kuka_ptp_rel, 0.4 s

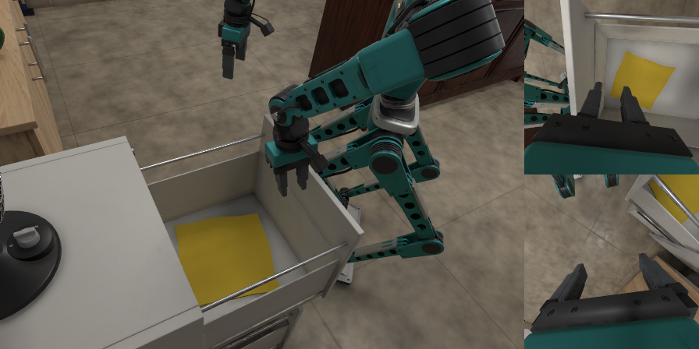R joints 92 0 -101 71 -84 80 -109, 469 62 750, 0 0 -100, 0 100 0, 94. L joints -4 121 -35 132 99 -51 -24, 213 406 716, -19 0 -98, 77 62 -15, 36. Torso joints 30. Camera 195 942 1326, 11 -66 -74, -95 -28 11

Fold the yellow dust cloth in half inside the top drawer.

L: PTP_REL {A1 -0.92, A2 -4.04, A3 -2.58, A4 -3.62, A5 -8.40, A6 6.91, A7 -0.39}
